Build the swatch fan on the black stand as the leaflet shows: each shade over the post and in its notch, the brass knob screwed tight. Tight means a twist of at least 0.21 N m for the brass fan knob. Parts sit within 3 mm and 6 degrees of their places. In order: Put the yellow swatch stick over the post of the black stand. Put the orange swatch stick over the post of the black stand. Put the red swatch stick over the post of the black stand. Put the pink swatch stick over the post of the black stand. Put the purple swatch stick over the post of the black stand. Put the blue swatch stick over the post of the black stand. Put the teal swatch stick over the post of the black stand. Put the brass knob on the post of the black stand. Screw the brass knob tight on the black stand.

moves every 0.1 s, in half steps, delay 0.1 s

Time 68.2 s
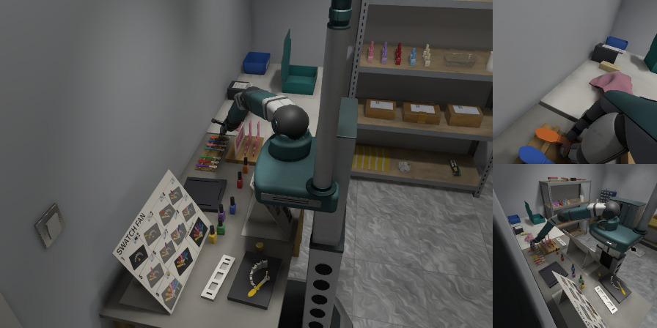C537 R457794699456589508519501598000t515537624i517557625m506543570e501689604

Rt502511496i500489495m500500497
R500498500t502509497i500491496m500500497
R500492502t502508497i501492497m500500497
R500484502t502510497i502490497m500500497
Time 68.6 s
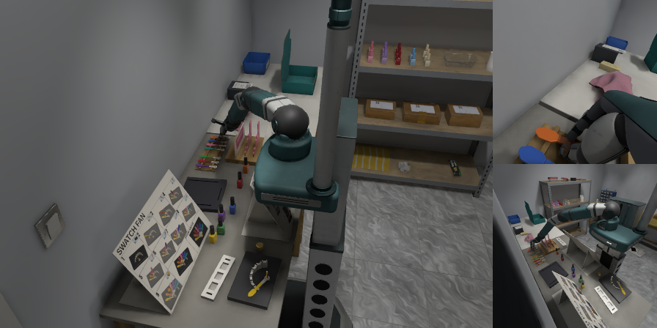C537 R457794699456589508519501598000t515537624i516557625m506544567e501689605

R500478500t502513495i502487495m500501498
R500474498t502514495i502486495m500501498
R500474500
R500480500m500501499
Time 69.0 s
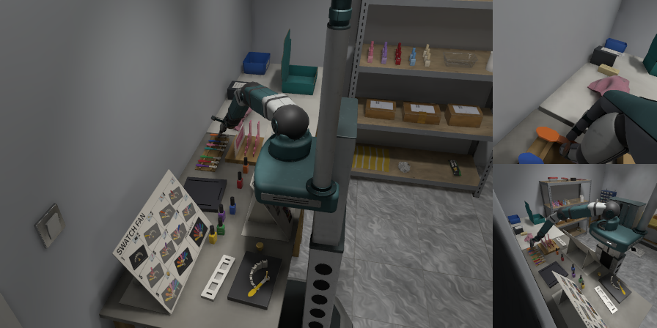C537 R457789699456589508519501598000t516537624i516557625m507544564e500684606

hold
R500496500
Rt501513496i502487495
hold
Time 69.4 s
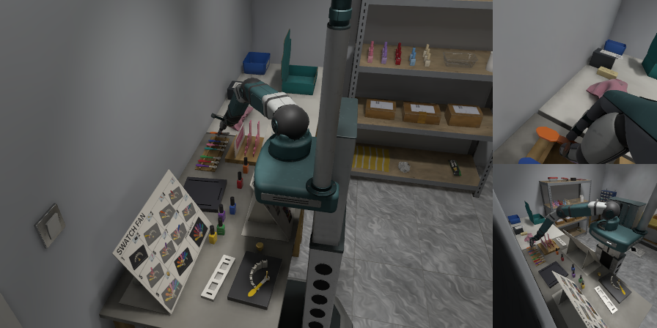C537 R457787699456589508519501598000t516537624i516557625m507545563e500680606

R500498500
R500486500t502512496i502488496e500486500
R500470498t502511496i502489496e500468500
R500454498t502510497i502490497e500454500
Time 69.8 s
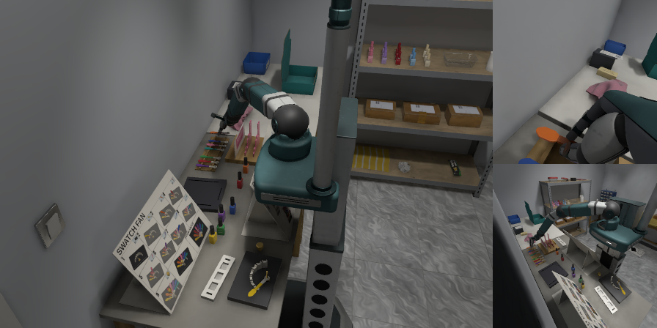C537 R457785699456589508519501598000t516537624i516557625m507545563e500679606

R500446500t501509497e500446500
R500444500i501491497e500446500
R500450500t501508498e500450500
R500454500t501507498i501492497e500454500
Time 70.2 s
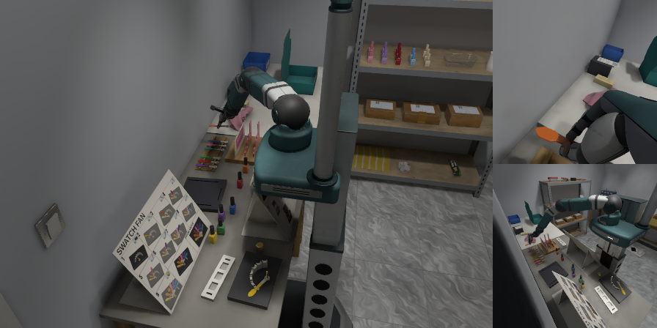C537 R457774699456589508519501598000t516537624i516557626m507545563e500668606

R500458500i501493497e500458500
R500462500t501506498i501494498e500462500
R500466500t501507498e500466500
R500472500t501509497i501492497e501472498
